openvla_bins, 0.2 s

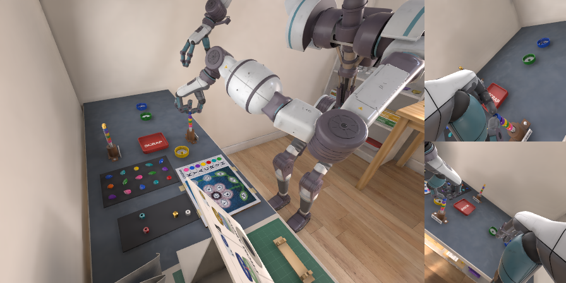R -71 -411 1053, -3 81 59, -83 31 -46, 119, tips 21 -13 152, 30 130 154, 6 130 155. L -96 -117 867, -3 81 59, 100 -2 7, 0, tips 24 -43 133, 27 -70 136, 9 -54 84. Base. Camera 557, 3 -80 -59

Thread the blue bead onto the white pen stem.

128 128 128 128 128 128 255 128 128 128 128 128 128 128 128 128 128 130 130 128 128 128 0 128 128 128 128 128 128 128 128 128 128 128 128
